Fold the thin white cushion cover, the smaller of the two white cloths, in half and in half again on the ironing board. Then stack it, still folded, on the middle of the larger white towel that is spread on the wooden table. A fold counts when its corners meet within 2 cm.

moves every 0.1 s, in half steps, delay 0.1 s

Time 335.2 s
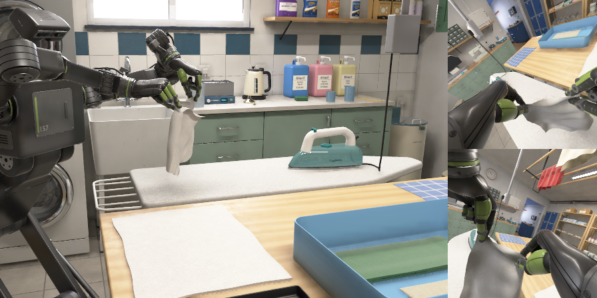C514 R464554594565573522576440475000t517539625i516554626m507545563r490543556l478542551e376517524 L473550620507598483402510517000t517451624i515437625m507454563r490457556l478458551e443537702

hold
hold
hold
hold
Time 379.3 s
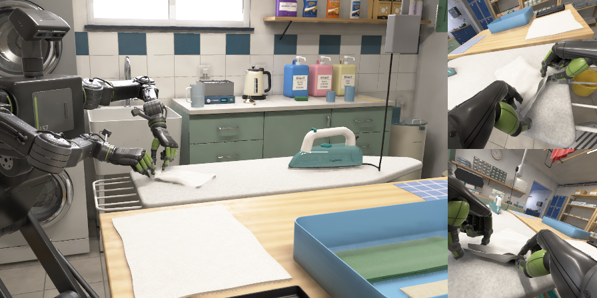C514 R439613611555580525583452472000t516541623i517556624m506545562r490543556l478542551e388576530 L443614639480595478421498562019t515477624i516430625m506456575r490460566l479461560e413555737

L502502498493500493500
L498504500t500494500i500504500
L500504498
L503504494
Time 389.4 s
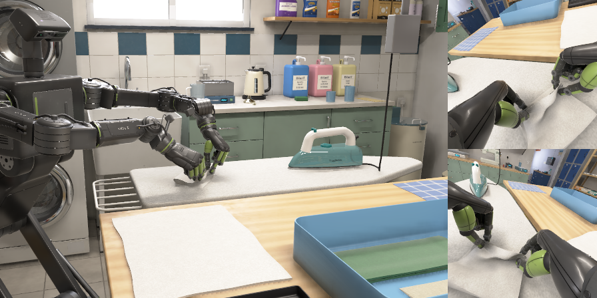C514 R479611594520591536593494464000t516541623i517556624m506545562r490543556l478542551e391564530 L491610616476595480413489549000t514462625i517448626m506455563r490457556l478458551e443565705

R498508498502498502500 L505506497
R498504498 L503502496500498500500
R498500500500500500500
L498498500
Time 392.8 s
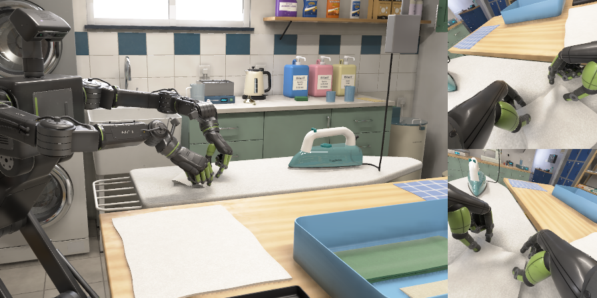C514 R483614592518591537594495465021t515522624i515572625m506544574r490541566l479539560e392566532 L493613615476595479413488547011t515472625i516434626m506457570r490460563l479460557e444566703

R496484499e502486500 L505496497i500499500m500500502l500500502
R496478499 L503496496m500500502r500500501
R498476500 L503498496m500500502
R496478499 L503498496m500499502
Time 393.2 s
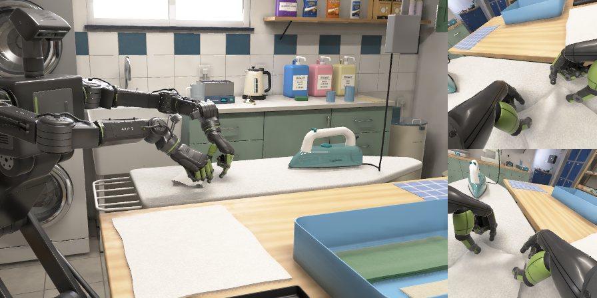C514 R483611592519591537594495465021t515522624i515572625m506544574r490541566l479539560e392563532 L495612615476595479413488547017t515476625i516430625m506457572r490460566l478461560e444566702

R496476501 L503498494
R498478500 L503496494
R498486500
hold
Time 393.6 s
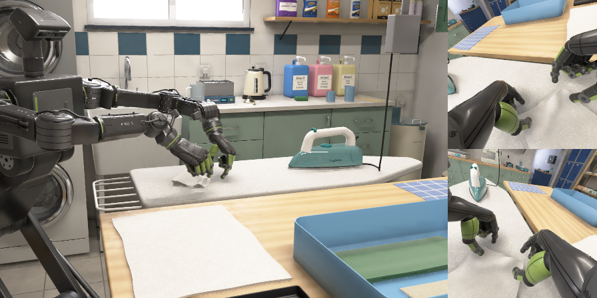C514 R483607592519591537594495465021t515522624i515572625m506544574r490541566l479539560e392561532 L496613614476595479413488547018t515476625i516430625m506456574r490460566l478461560e445566701

hold
hold
L498488502
L500478502
L499468504
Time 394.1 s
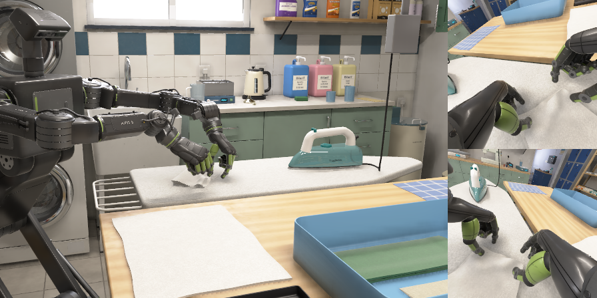C514 R483606592518591537594495465021t515522624i515572625m506544574r490541566l479539560e392561532 L496612614476595479413488547018t515476625i516430625m506456574r490460566l478461560e445566701

L498464510500502500500
L496460522498512498500
L495462536497522495500
L494466552495526493500
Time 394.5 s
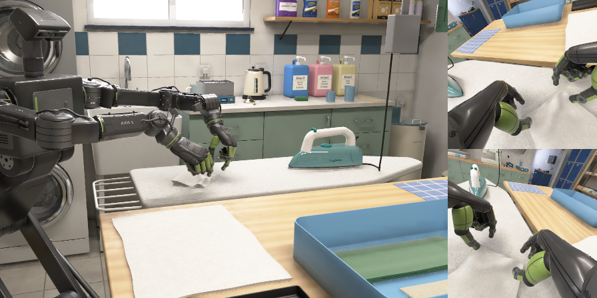C514 R483606592518591537594495465021t515522624i515572625m506544574r490541566l479539560e392561532 L496605617476595479414489551018t515476625i516430625m506456574r490460566l478461560e444563703

L494470562493528493500
L493474566493528493500
L494478564495526495500
L493484558497522495500
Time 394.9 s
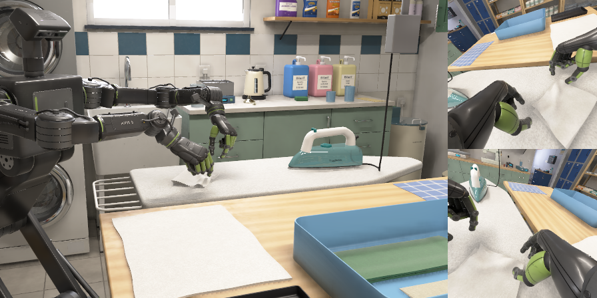C514 R483606592518591537594495465021t515522624i515572625m506544574r490541566l479539560e392561532 L496599630477595480426497567018t515476625i516430625m506456574r490460566l478461560e439562712

L495486548497516495500
L496490530498510498500
hold
hold
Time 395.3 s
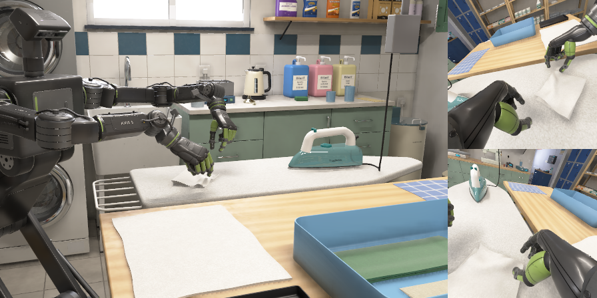C514 R483606592518591537594495465021t515522624i515572625m506544574r490541566l479539560e392561532 L495596640478596481435500576018t515476625i516430625m506456574r490460566l478461560e435561718

hold
hold
L493502484503494505500
L490506469509486508500e516492481
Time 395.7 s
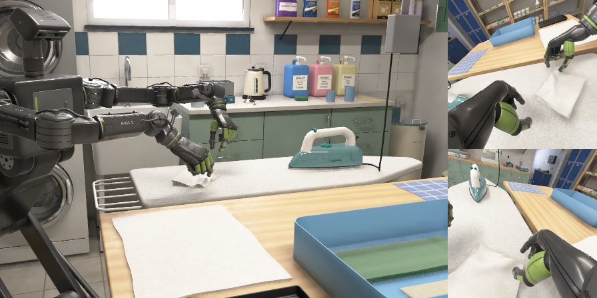C514 R483606592518591537594495465021t515522624i515572625m506544574r490541566l479539560e392561532 L495596640478596481435500576018t515476625i516430625m506456574r490460566l478461560e435561718

L490508457510482510500
L488510455510482512500
L486516455512480512500
L489518459512480510500
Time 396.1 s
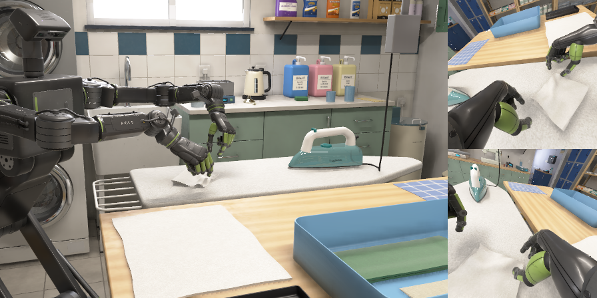C514 R483606592518591537594495465021t515522624i515572625m506544574r490541566l479539560e392561532 L493598632472595484427490568018t515476625i516430625m506456574r490460566l478461560e439561713

L489522463510484510500
L490526469509488508500
L489526473
L490526478502498500500
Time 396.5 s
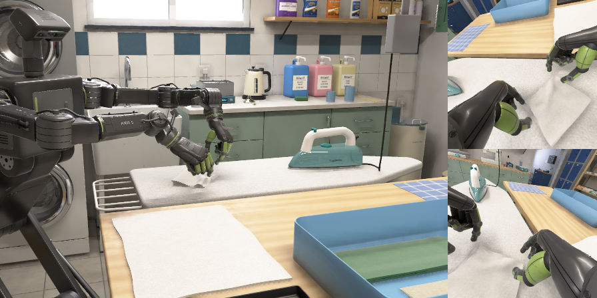C514 R483606592518591537594495465021t515522624i515572625m506544574r490541566l479539560e392561532 L491604624466593488421479557018t515476625i516430625m506456574r490460566l478461560e443561706

L493522484
L494518491
L495512495
L496508497
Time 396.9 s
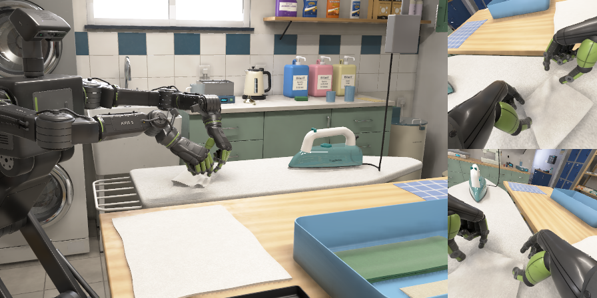C514 R483606592518591537594495465021t515522624i515572625m506544574r490541566l479539560e392561532 L490609621466593488420478556018t515476625i516430625m506456574r490460566l478461560e444564704

hold
hold
hold
L498500500
L498504500
